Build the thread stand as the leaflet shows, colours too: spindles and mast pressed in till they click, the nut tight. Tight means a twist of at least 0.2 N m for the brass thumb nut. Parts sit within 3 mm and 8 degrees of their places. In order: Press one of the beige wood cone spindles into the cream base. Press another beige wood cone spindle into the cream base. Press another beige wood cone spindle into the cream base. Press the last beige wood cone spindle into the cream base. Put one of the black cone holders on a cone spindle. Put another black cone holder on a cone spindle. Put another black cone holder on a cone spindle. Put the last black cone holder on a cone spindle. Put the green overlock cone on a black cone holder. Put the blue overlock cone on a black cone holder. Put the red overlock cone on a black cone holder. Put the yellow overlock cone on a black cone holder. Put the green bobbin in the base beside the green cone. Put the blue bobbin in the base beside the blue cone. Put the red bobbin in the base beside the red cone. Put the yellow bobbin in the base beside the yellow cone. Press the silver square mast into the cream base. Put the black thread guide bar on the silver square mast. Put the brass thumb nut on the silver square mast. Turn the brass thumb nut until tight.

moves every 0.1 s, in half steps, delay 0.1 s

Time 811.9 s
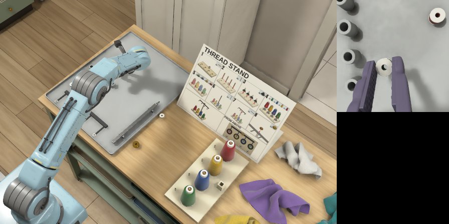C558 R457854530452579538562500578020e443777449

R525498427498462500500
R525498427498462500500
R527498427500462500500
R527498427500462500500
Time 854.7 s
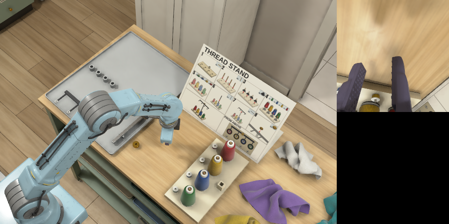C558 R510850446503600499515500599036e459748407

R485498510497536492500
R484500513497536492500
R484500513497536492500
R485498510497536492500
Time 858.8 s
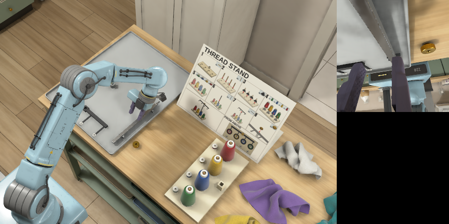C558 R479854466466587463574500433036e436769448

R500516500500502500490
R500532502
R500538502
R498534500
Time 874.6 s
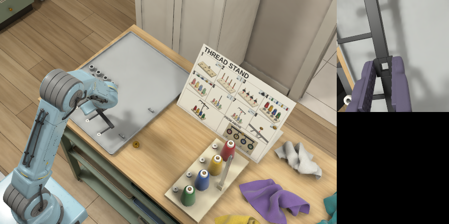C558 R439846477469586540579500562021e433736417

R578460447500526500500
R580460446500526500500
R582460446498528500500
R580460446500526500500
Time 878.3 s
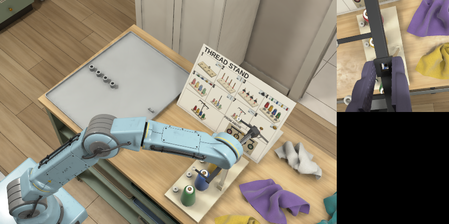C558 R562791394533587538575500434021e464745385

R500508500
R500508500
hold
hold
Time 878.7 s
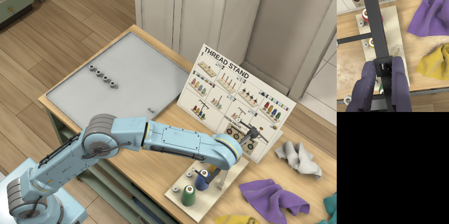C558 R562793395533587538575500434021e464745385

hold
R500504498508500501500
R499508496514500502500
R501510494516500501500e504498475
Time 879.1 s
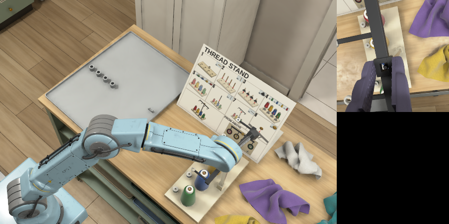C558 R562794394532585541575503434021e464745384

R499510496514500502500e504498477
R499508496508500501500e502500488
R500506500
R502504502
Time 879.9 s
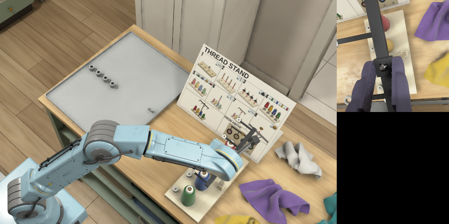C558 R562796394532582548575509435021e465745380

R499504506
R497504507
R497506507
R499506504494500499500
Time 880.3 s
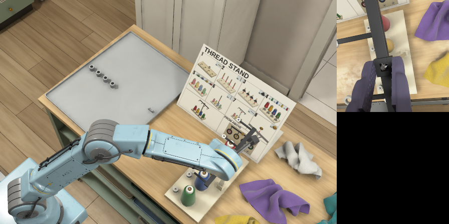C558 R561796394532582548575509435021e465745380

R501504504490500500500
R500504502486500500500
R500506500486500498500
R500504500489500498500
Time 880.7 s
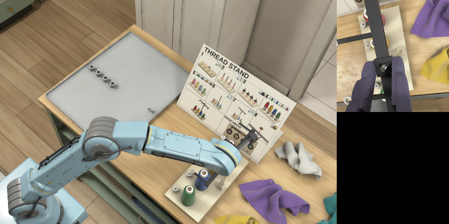C558 R561797394532585541575503434021e465745383

R500502500
R500502500498500500500
hold
hold
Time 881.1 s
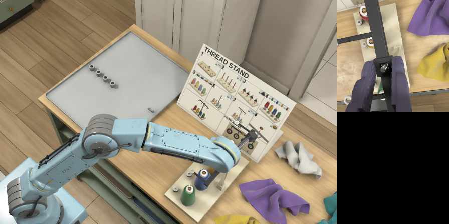C558 R561797394533587538575500434021e464744384

R500502500500500500523
hold
hold
hold
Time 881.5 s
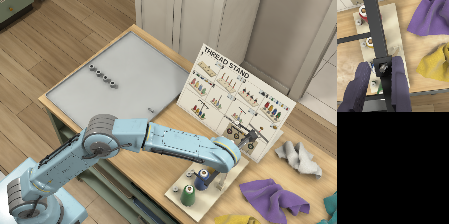C558 R561798394533587538575500434035e464745384

hold
hold
R502492500
R504480497
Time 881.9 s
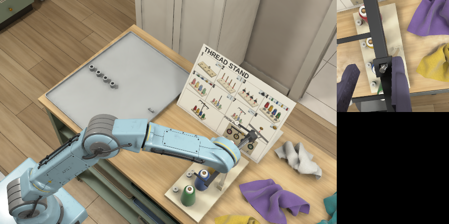C558 R561798394533587538575500434044e464745384

R502468498500498500500
R496462503498496502500
R484462511498490502500
R469472519496480503500
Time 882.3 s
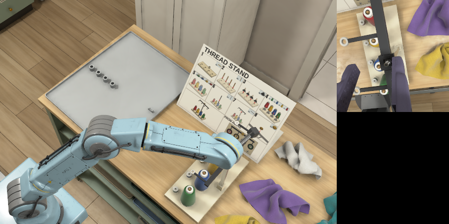C558 R561790395531587538577500436044e464745384

R454486528493472505500
R447506535491468506500
R443524538491466506500
R441536536491464506500
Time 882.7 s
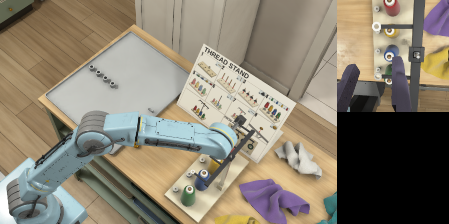C558 R551789401520590539589500454044e460741385

R443542536490464504500
R443546538490464504500
R441548538490464504500
R441550536490464504500
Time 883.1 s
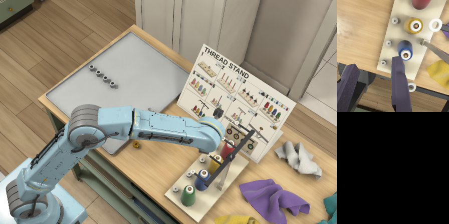C558 R538799409507593536598500481044e454737388

R441550534490464502500
R441554534488464502500
R443552536488464500500
R445550533490464500500
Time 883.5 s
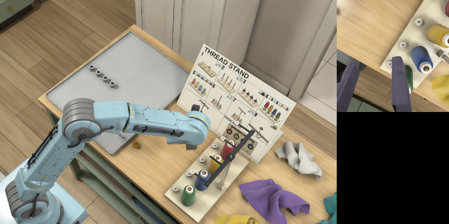C558 R525810417498596529600500508044e450735391

R443552534490464500500
R445552535489466498500
R445552535489464496500
R445550533491464495500
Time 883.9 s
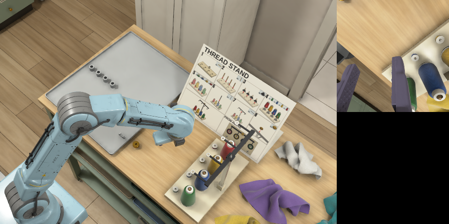C558 R512822424493598520594500535044e447734396

R443550536491464497500
R445550535491466495500
R445552535491464493500
R445552535491464493500
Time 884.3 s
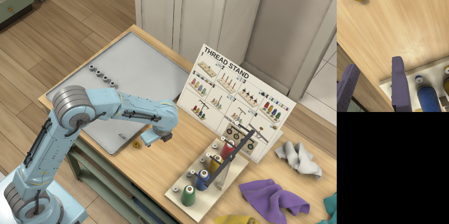C558 R500833432492599511581500559044e444734401

R445550535491464493500
R447550535493464493500
R447548535495466493500
R451546532495468493500
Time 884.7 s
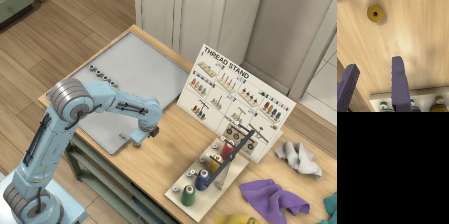C558 R488845440496600503561500579044e441736408

R460544527495472495500
R471542521497480496500
R484536513497488496500
R493532505
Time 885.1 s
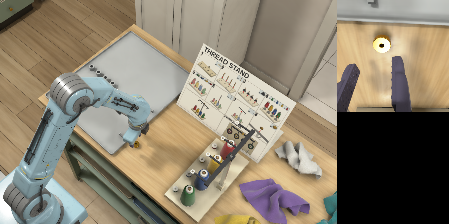C558 R480854445499600500545500589044e439739415

R498522500
R500510498
hold
hold
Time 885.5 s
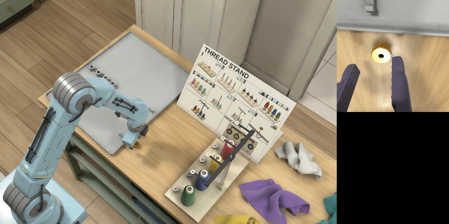C558 R480858445500600499544500590044e441741418

R502518498
R504534497
R504534497
R499522496
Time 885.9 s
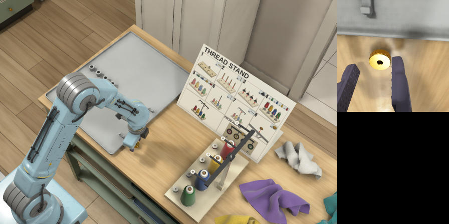C558 R480863445500600499544501590044e443743419

R498512498
hold
R500500500
hold
R500500500500500500460
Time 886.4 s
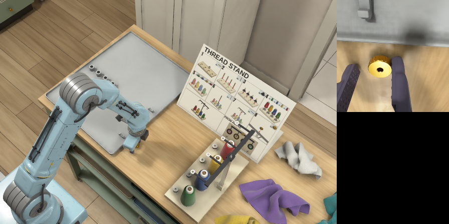C558 R480865445500600499544501590044e444745420

R500500500500500500460
R500500500500500500460
hold
hold
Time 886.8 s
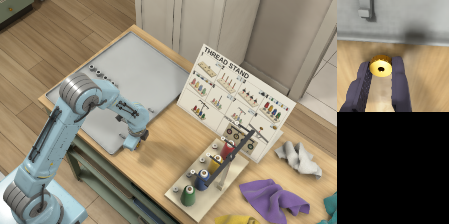C558 R480865445500600499544501590026e444745420

hold
R500496500
R500480500
R500466500
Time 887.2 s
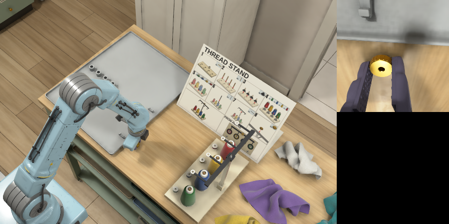C558 R480864445500600499544501590026e444745420

R500466500
R500474500e493484481
R500486500e500492486
R500494500e499498496
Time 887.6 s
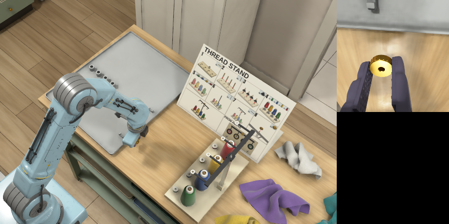C558 R480858445500600500544500590026e441741417

hold
hold
hold
R500490500e500490500
R500474500e500474500
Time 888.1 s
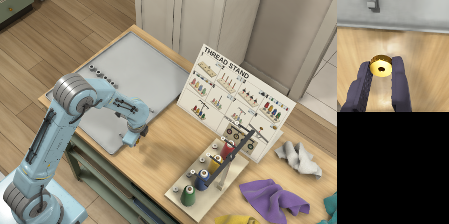C558 R480857445500600499544501590026e441740416

R500460500e498460498
R500452500e495456497
R500452500e495456497
R500456500e498458498
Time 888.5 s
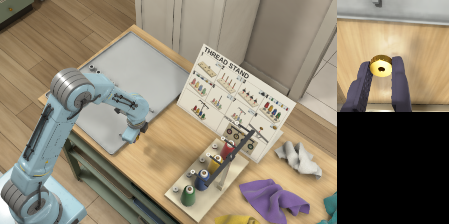C558 R480849445500600499544500590026e441733415

R500468500e505464503
R500484500e507476505
Re505492503
hold
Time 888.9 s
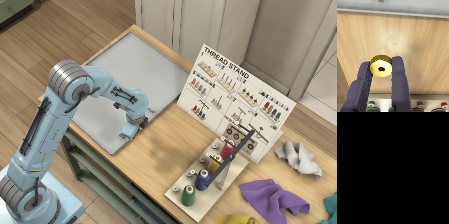C558 R480842445500600499544500590026e441725416

hold
hold
R509486494500492500500
R518474487500482500500
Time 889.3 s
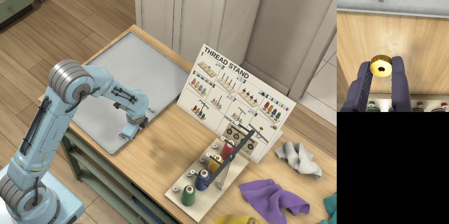C558 R480842445500600499544501590026e441725416

R527468479500474500500
R535468478500466500500
R539468476500462500500
R538466474500464500500
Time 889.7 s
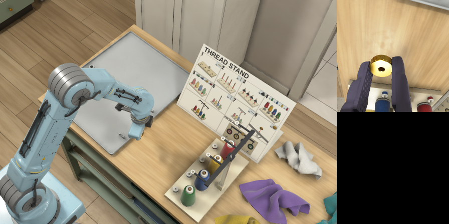C558 R486836441500600499526500597026e443723410

R537466476500464500500
R537468476500464500500
R539470476500462500500
R537470476500464500500
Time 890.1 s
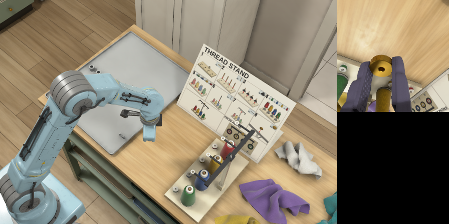C558 R494829435500600499498501600026e446721402

R539468476500464500500
R538468474500462500500
R537470476500462500500
R537470476500464500500
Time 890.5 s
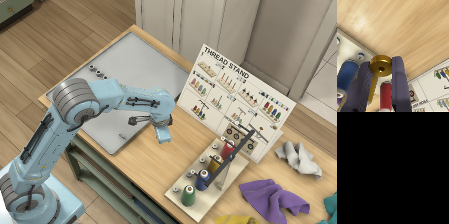C558 R502822430500600500469500595026e448720396

R537470476500464500500
R538468474500464500500
R538468474500462500500
R536470474500462500500
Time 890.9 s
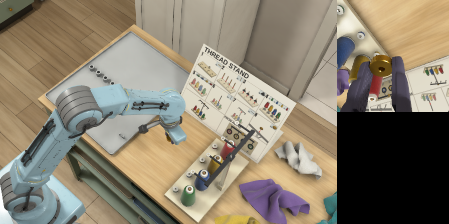C558 R511815424500600500444500583026e451720390

R537470476500464500500
R538468474500464500500
R536470474500464500500
R538470474500462500500
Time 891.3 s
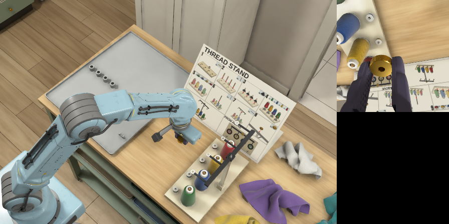C558 R519808419500600500423500564026e454721385

R539470476500462500500
R538468474500462500500
R538468474500462500500
R539468476502464500500
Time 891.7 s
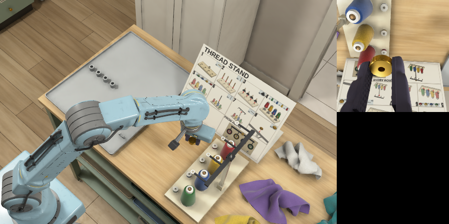C558 R527801413500600499408500539026e457723381

R539470476500464500500
R538470474500462500500
R538476474500462500500
R538478474500464500500
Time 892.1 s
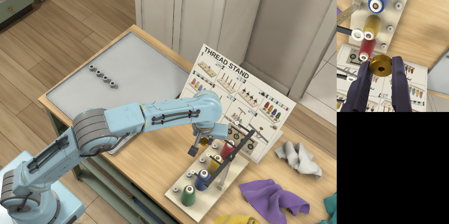C558 R536794407500600500401500511026e462726378

R537480476500464500500
R537482476500462500500
R537486476500464500500
R539486476500464500500
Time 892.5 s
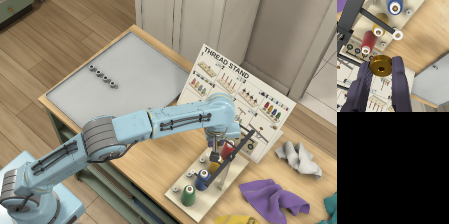C558 R544790402500600500401500483026e467731375

R537488476500464500500
R537492476500464500500
R533496476500468500500
R525502482500474500500
